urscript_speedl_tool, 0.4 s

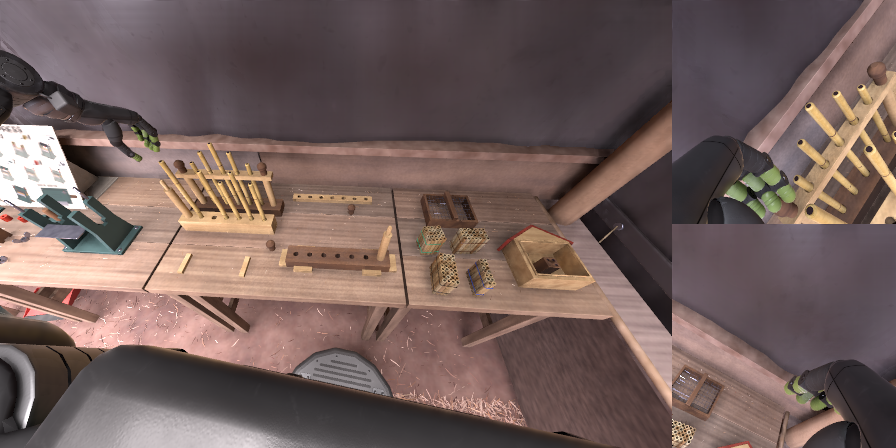R 461 36 269, 0 100 1, 17 -1 98, 96, tips 15 -12 123, 21 106 124, 4 106 125, -13 107 122, -28 104 102. L -489 340 501, 0 100 0, -44 0 -90, 31, tips 15 -24 124, 21 -70 125, 4 -70 125, -12 -71 122, -27 -73 109. Base. Head 10 52. Camera 667, 0 79 61, 100 0 0

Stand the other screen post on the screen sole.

speedl(in_tool([0.000, 0.000, 0.000, 0.00, 0.00, 0.00]), a=5) # right
rq_move(0) # right
set_thumb([0.000, 0.000, 0.000]) # right
set_index([0.000, 0.000, 0.000]) # right
set_middle([0.000, 0.000, 0.000]) # right
set_ring([0.000, 0.000, 0.000]) # right
set_little([0.000, 0.000, 0.000]) # right
speedl(in_tool([-0.060, 0.009, 0.185, 0.00, 0.00, 0.00]), a=5) # left
rq_move(172) # left
set_thumb([0.000, 0.000, 0.000]) # left
set_index([0.000, 0.000, 0.000]) # left
set_middle([0.000, 0.000, 0.000]) # left
set_ring([0.000, 0.000, 0.000]) # left
set_little([0.000, 0.000, 0.000]) # left
set_base([0.000, 0.000, 0.000])
set_head([0.00, 0.00])
